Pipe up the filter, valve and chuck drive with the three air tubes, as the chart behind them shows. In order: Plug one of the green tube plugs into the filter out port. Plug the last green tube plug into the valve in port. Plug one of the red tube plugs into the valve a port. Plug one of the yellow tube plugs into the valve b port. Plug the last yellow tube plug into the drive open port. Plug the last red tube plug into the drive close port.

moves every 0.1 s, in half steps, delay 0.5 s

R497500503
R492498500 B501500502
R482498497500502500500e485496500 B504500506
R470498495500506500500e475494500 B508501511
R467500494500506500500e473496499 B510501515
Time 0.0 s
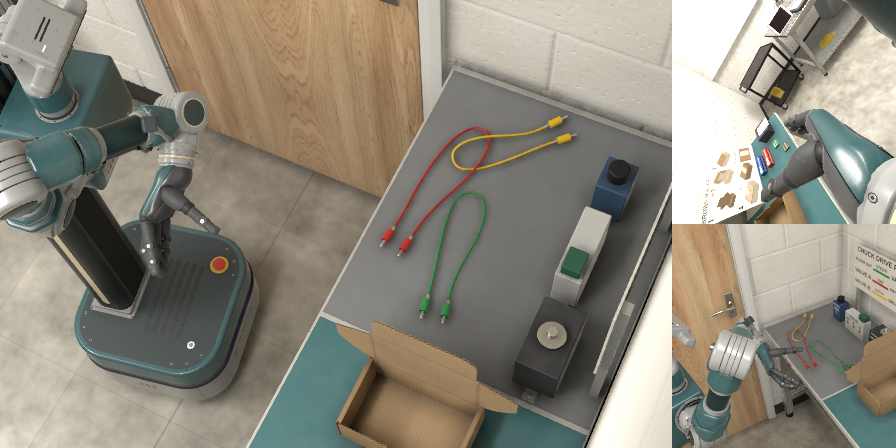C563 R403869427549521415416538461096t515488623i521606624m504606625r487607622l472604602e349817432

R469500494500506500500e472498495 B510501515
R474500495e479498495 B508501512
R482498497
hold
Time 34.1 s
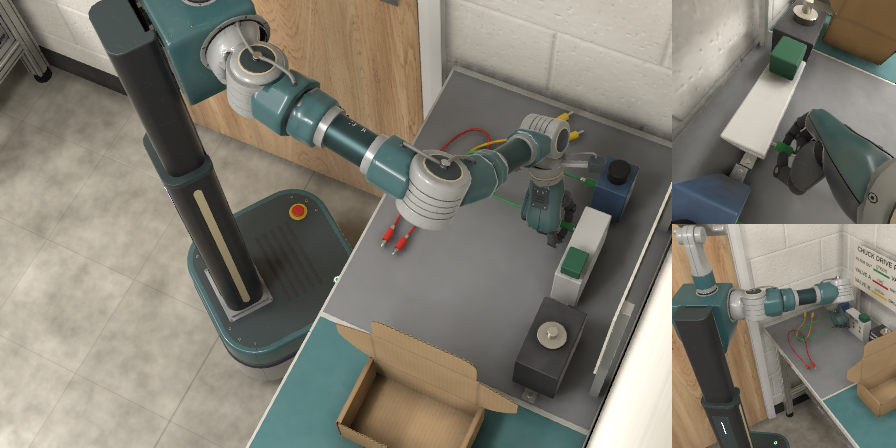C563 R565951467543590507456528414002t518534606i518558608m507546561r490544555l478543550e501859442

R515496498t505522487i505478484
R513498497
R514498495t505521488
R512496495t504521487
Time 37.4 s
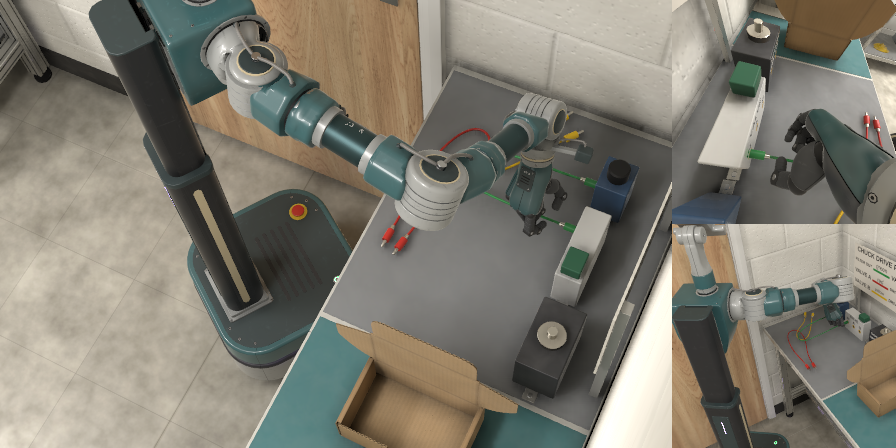C563 R555942468541591491433523430014t517526606i517568608m507544574r490540566l479539559e500857441

R389502507497568512500
R388502509499568512500
R391504507501568513500
R397510507501568511500
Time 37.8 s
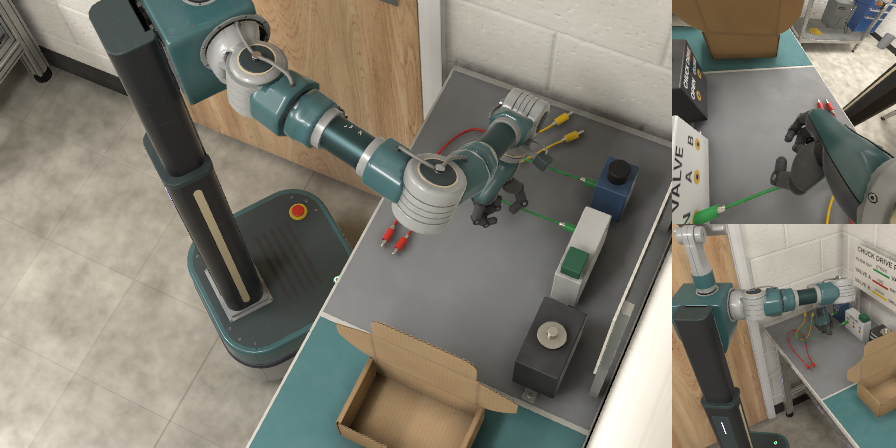C563 R533942469527592471408516465014t517526606i517568608m507544574r490540566l479539559e499858439

R412516506501564511500
R439528503502552509500
R465538501503540505500
R485536500503524503500
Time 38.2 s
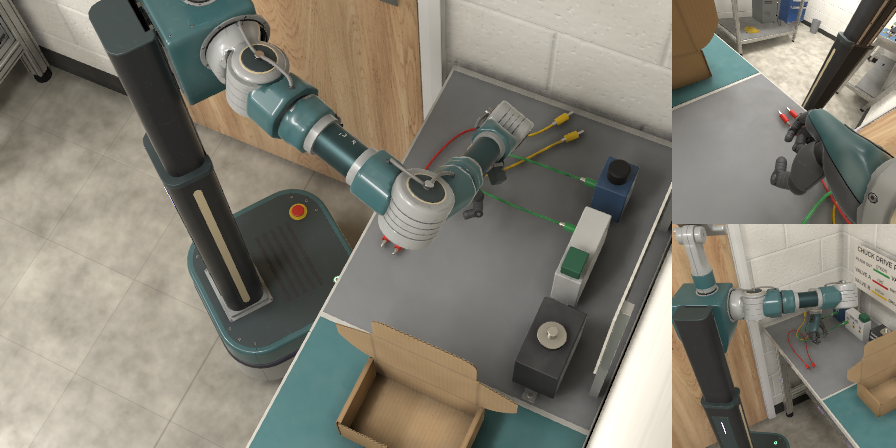C563 R511943470504592462401509510014t517526606i517568608m507544574r490540566l479539559e493859433

R494526500
R498514501
hold
hold
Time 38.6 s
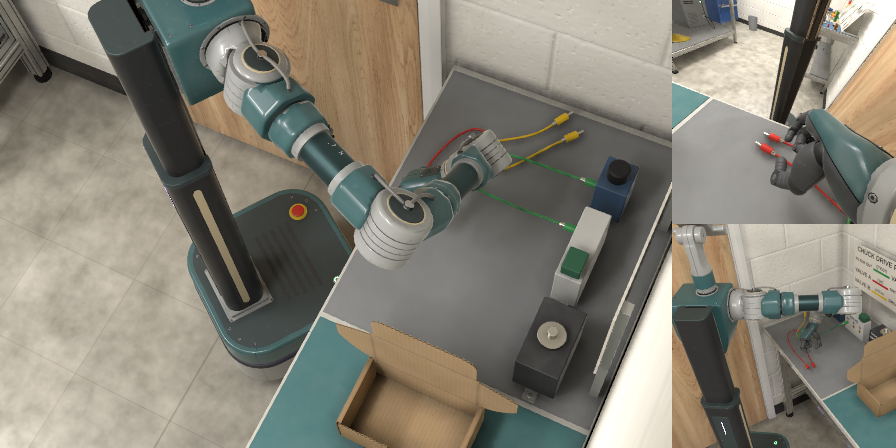C563 R493946471482592466413502550014t517526606i517568608m507544574r490540566l479539559e485858425

hold
R483506477
R471514453
R462520441500500498500
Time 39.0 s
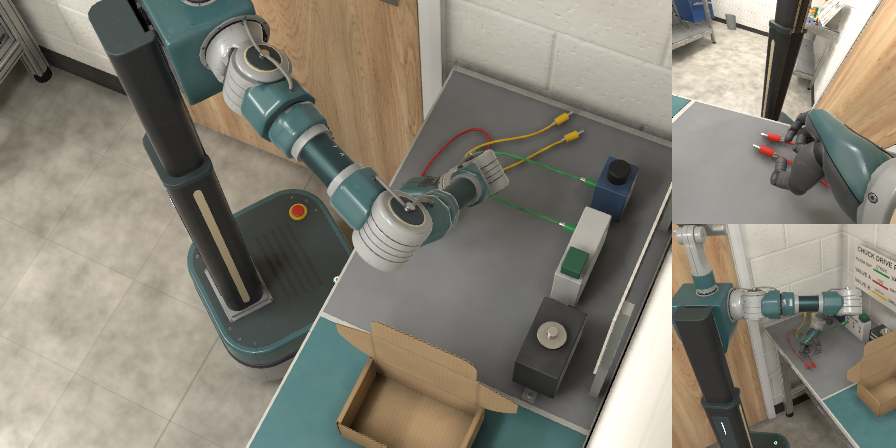C563 R491952471478592469419500558014t517526606i517568608m507544574r490540566l479539559e485859425

R468520448
R477520469
R490522489
R498524501
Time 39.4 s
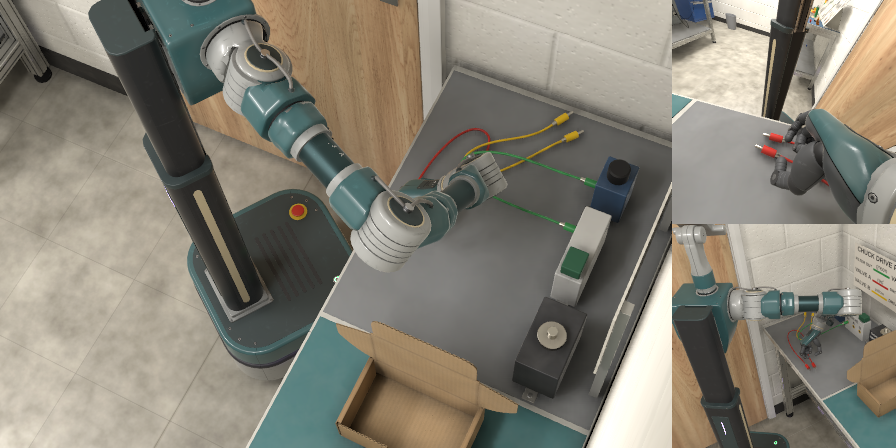C563 R490953469478593469419500558014t517526606i517568608m507544574r490540566l479539559e484859425

R500524502
R497520503
R494514507
R495510513
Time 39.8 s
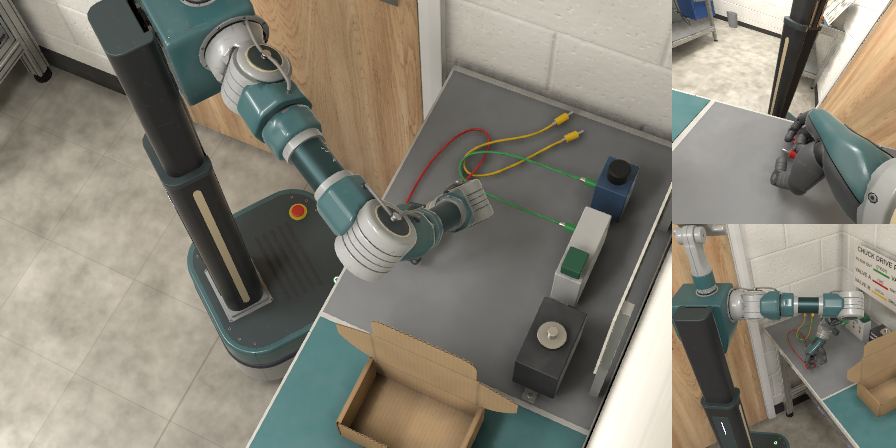C563 R484957460479593470419500558014t517526606i517568608m507544574r490540566l479539559e479857421

R499508520500502498500
R506508524i499501501
R514508526i498502502m500500501e524506519
R520508526e522508518
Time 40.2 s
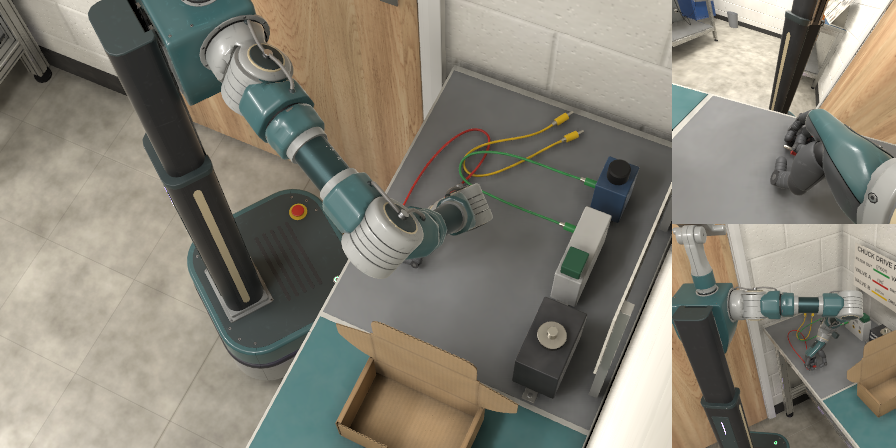C563 R484961460478593470419500558014t517526606i518567607m506544574r490540566l479539559e481859422

R521510524e522506518
R513512516i498502502e512512511
R508514508i497502502e510504509
Re505508505
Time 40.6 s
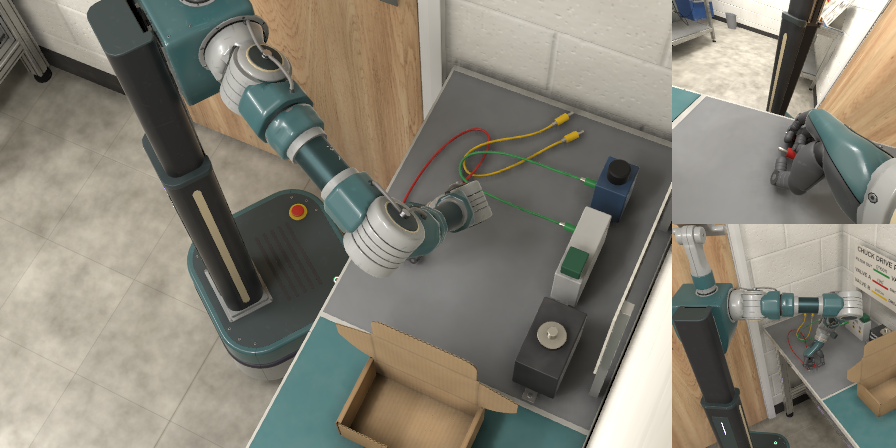C563 R484962463477593471419498559013t517526606i519565606m506544574r490540566l479539559e482860423

Rm499500499
Ri497502503
hold
hold
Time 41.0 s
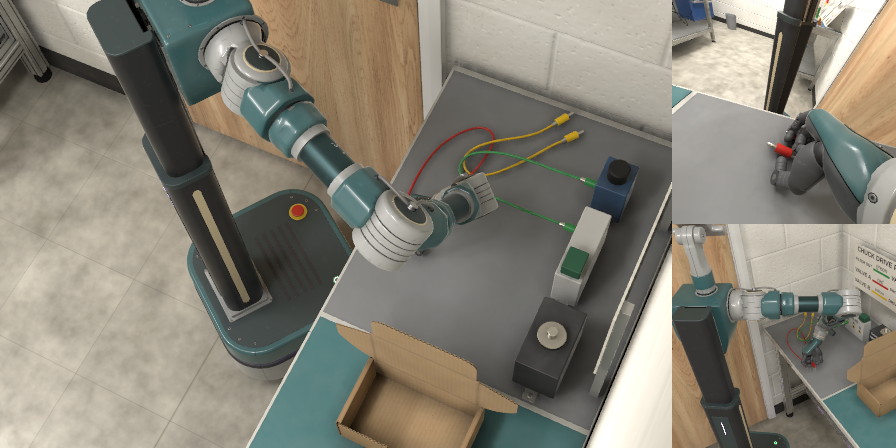C563 R487962467477593471419498558014t517526606i518567607m506544575r490540566l479539559e485860426

hold
R509504506496506493500t500505501i499496501m501500500
R511498507498508493500i500496500
R511498507t500504500i500495500
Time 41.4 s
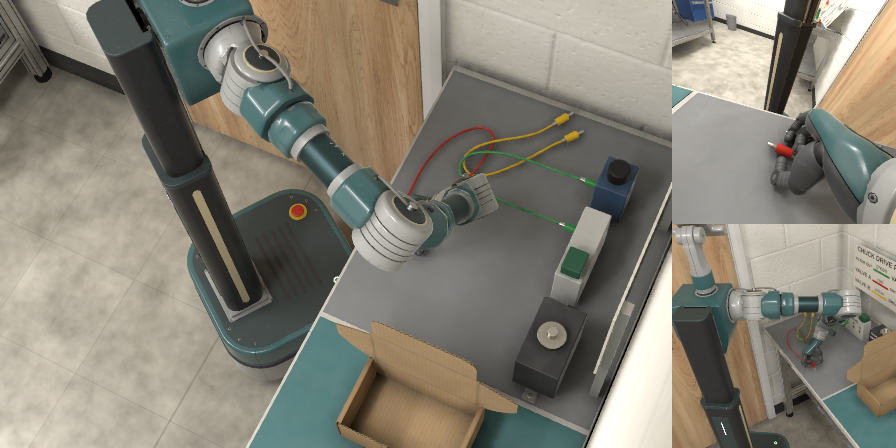C563 R487962467477593472419497558014t517526606i518567607m505544574r490540566l479539559e485861426

R503502503497504497500i501494500
Rt500501500
R500504502t500502500i500495500
Rt500503500i500495500
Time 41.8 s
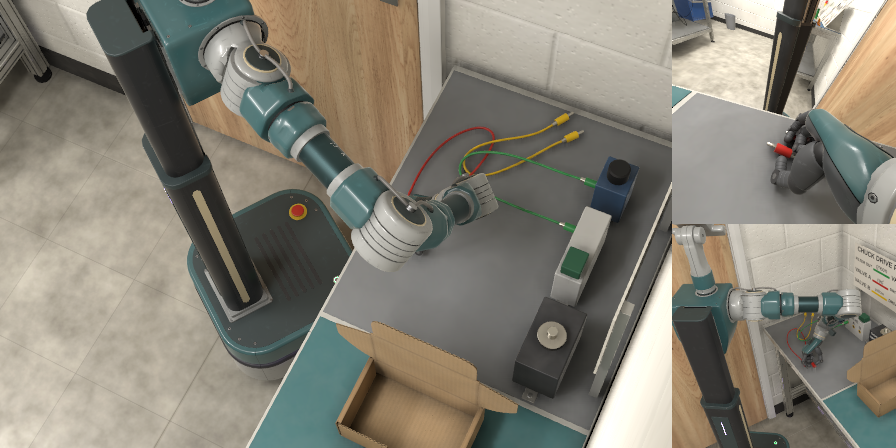C563 R487961467477593472419498559011t517529607i517566608m506544574r490540566l479539559e485860426

Rt500501500i499500500
Rt501508495i501492495m500500499r500500499l500500499
Rt502517489i503484489m500500497r500500497l500500497
Rt503524484i505478484l501500497
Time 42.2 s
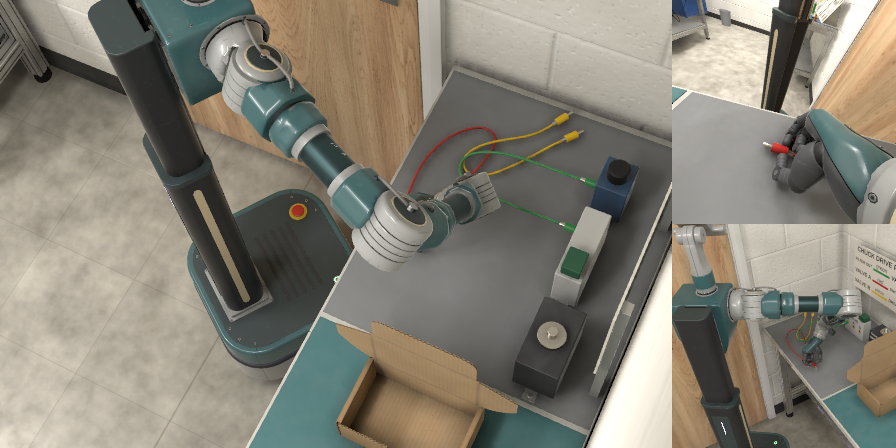C563 R488961467478593472421499561004t517532607i519559608m506544574r490540566l479539559e485860426

Rm500500497r500500497
Rt503525483i505477483m500500497r500500497l501501498
Rm500500497r500500497l500500498
Rt503526481i505478484m500500497r500500497l500500498
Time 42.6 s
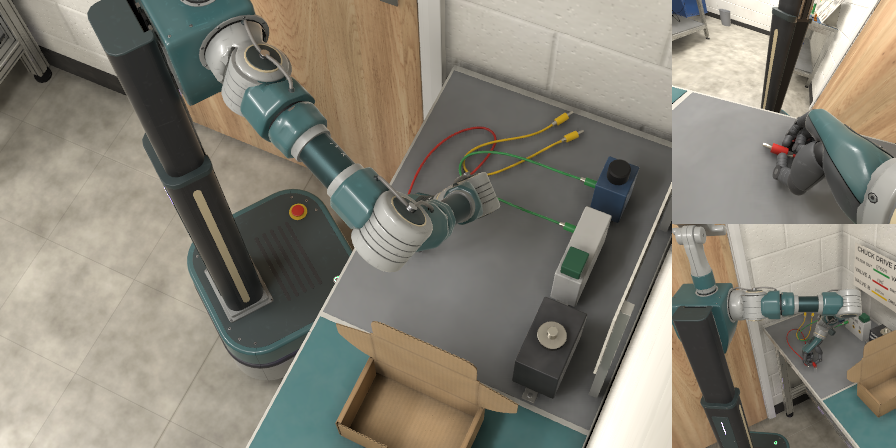C563 R488961467477593472421499561003t518533607i518558608m506544573r490540565l479539559e485860426

Rm500500497r500500497l500500498
Rt501527481i504480486
R500502502t500514492i502490494m500500499r500500499
R498498501500500500500t500499500i500499500m500500502r500500502l500500501
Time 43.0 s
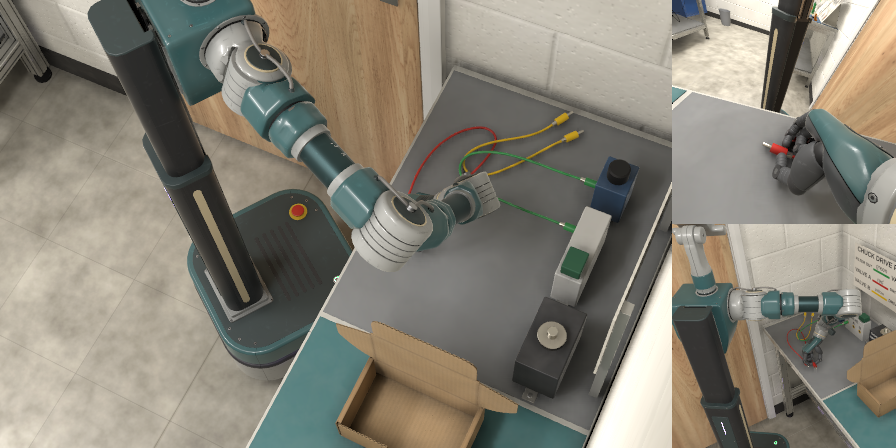C563 R488961467478593472421499561003t518532608i519557607m506544569r490540561l479540555e485860426

Ri500501500
R498498500t500498500i500502500r500500501
Rt500497500i500503500
Rt500496500i499503500
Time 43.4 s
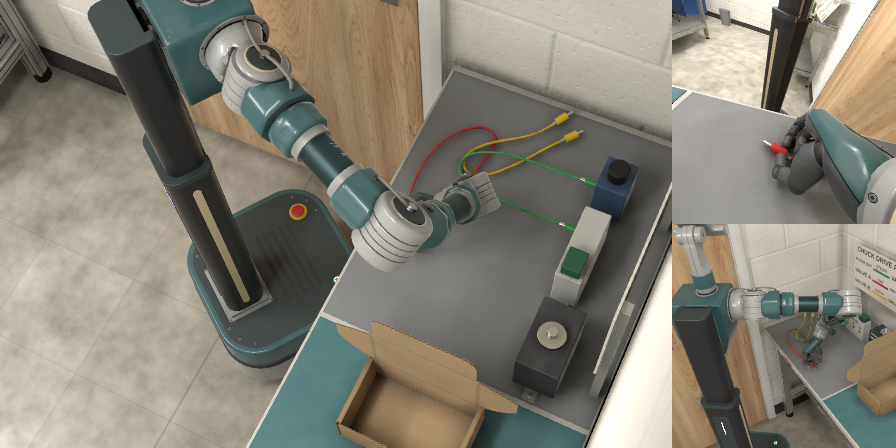C563 R488961467478593472421499561003t519532609i519556607m506544566r491540559l479540553e485860425

Rt499493501i498509500m500500503r500500502l500500502
Rt499497499m500500504r500501504l501499503
R498500501t498499498m500500505
R498502501t499501498r499500503l500500502
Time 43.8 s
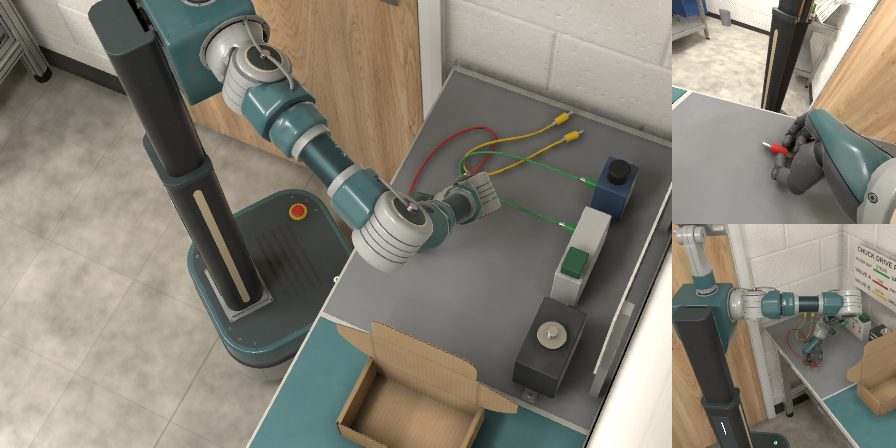C563 R488961467477593472421499561004t519531609i519557607m507544568r491540560l479540554e485860425

R498504501t499501499l500500502
R498502501m500500501r500500502
Rr500500501l500500502
Ri500501501
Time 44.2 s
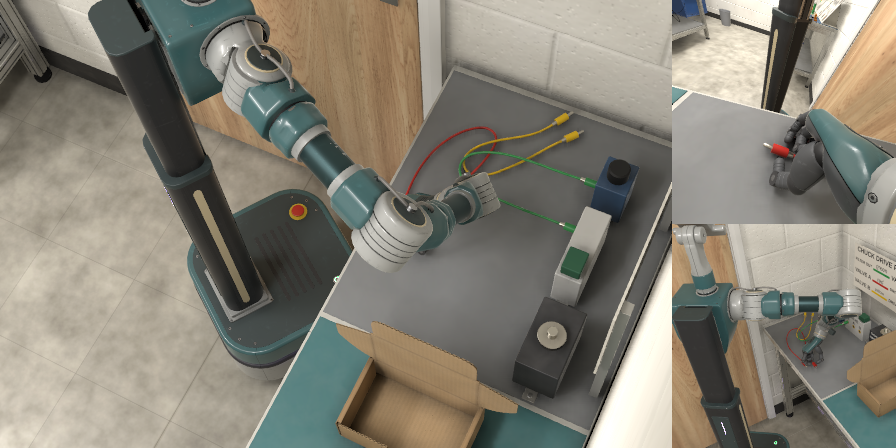C563 R488961467478593472421499561015t518525608i517566607m506544571r491540563l479539557e485860425

hold
hold
hold
R499498498500496498500t500504500i500497500
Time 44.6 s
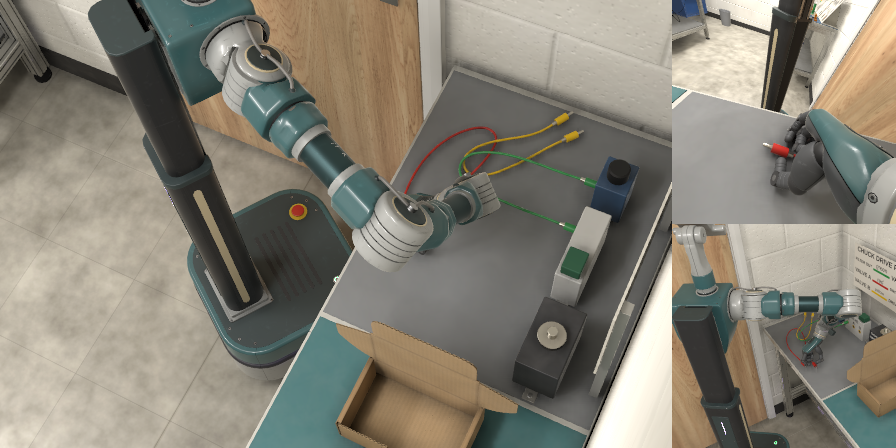C563 R488961467477593472421499561014t517526607i517567607m507544574r490540566l479539559e485860426

R499496496499492498500t500505500i500495500
R499498496499492498500i500495500
R498500500i501495500
Rt501502500i501495500
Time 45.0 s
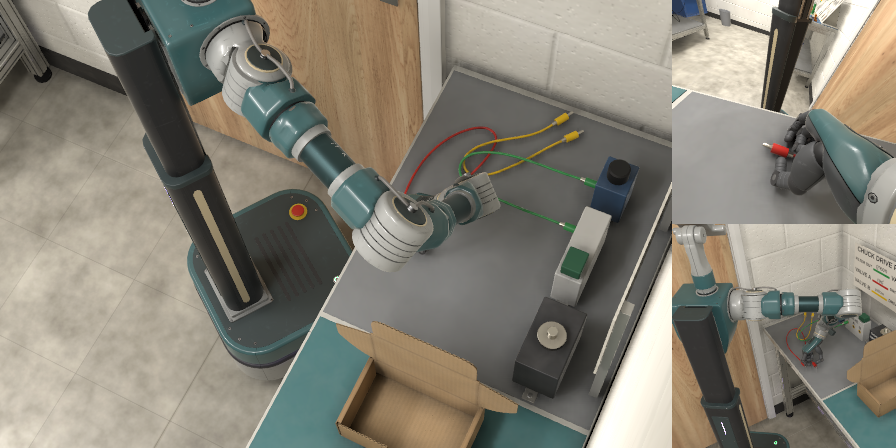C563 R488961467477593472421499561014t517526607i517567608m507544574r490540566l479539560e485860426

Ri501495500
R498500501t500503500i500495500
Rt499503500i500495500
Rt500503497i501496497l500500499
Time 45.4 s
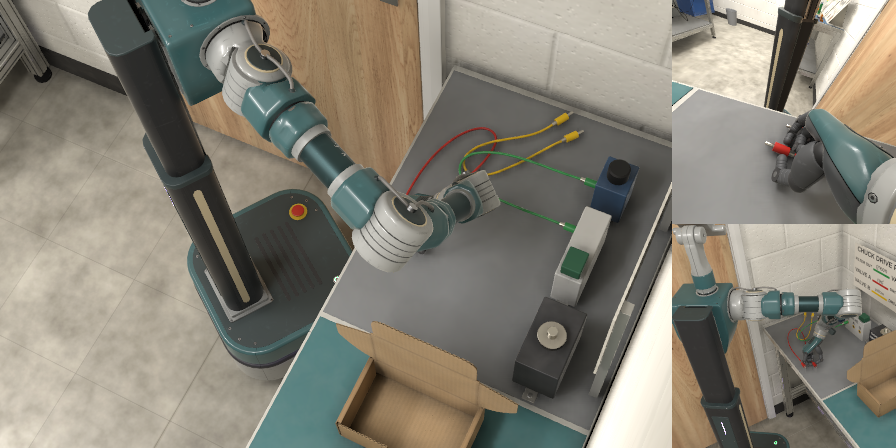C563 R489961467480594471418500558007t517531607i518563608m507544574r490540566l479539560e485860425

Rt501513492i503487491m500500498r500501498l500500498
Rt503522486i505480484m500500497r500500497l501500497
Rt502523485i505478483m500500497r500500497
Rt502525484i506476482m500500497r500500497l501501497
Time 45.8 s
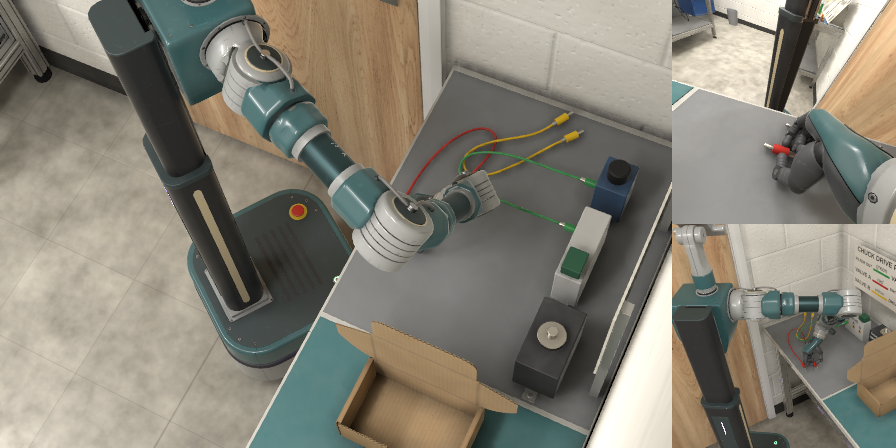C563 R488961467480593471418500557003t518532607i518558609m507544574r490540566l479539560e485860426

R498496501m500500497r500500497
R498488501t502525483m500500497r500500497l500500498
R501474504m500500497r500500497l500500498
R502458509500496500500
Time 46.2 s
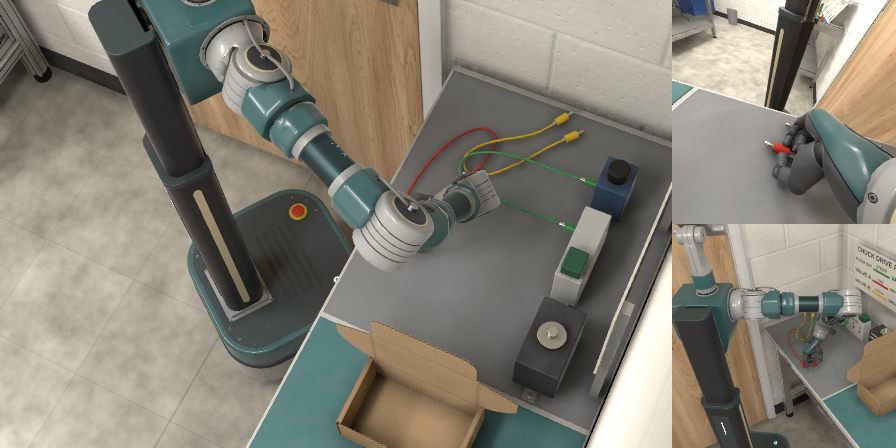C563 R489961467480593471418500557002t519533607i518557608m507544572r490540564l479539557e485860426

R508450510499486498500t502526482m500500497r500501497l500501498
R516452508497470497500
R535462507495456495500
R555478502494444492500m500501498r500501499l500501499
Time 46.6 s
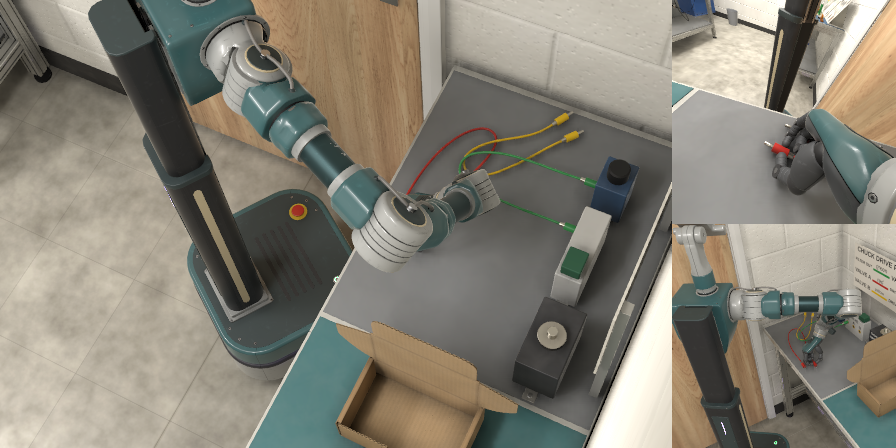C563 R489960467480594471418500557002t519533608i518557609m507544568r490540560l479539554e485860425

R573488498494436490500
R583494497495434488500e545506542
R588496496497434489500r499501499e540502539
R587496491497434489500e529500530
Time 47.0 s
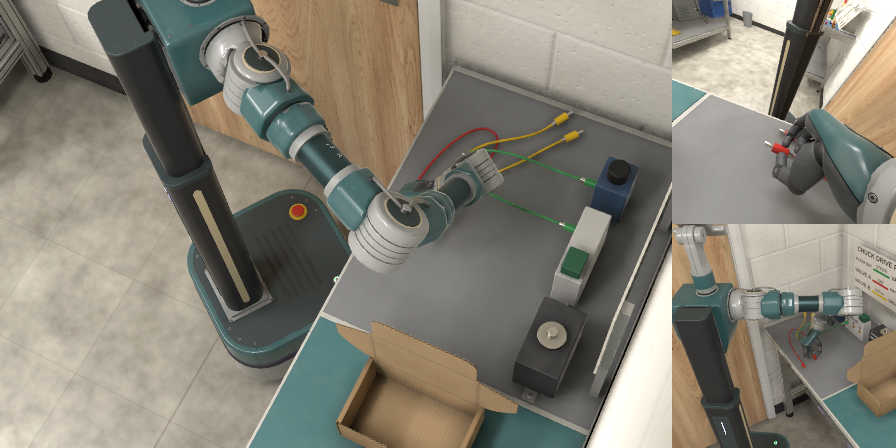C563 R491951468485593468411502546002t519533608i518557609m507544565r490541557l478540552e483858424

R584494486499434487500e518498519
R585494483501434488500e508496508
R585492481503434488500e502492500
R584492478503434488500e497488495
